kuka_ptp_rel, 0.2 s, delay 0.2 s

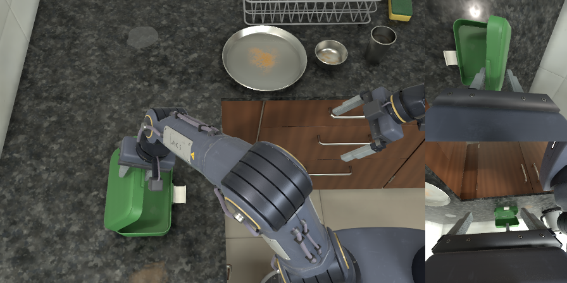R joints 15 37 63 115 -27 34 -32, 349 90 207, 0 67 -74, -100 0 0, 110. L joints 12 3 -32 110 -45 44 -17, 281 562 157, 0 41 -91, 0 91 41, 45. Torso joints 516. Camera -144 393 1055, 49 -1 -87, -2 -100 0

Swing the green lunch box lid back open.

L: PTP_REL {A1 5.94, A2 4.26, A3 -0.20, A4 -8.91, A5 12.84, A6 6.34, A7 -13.59}
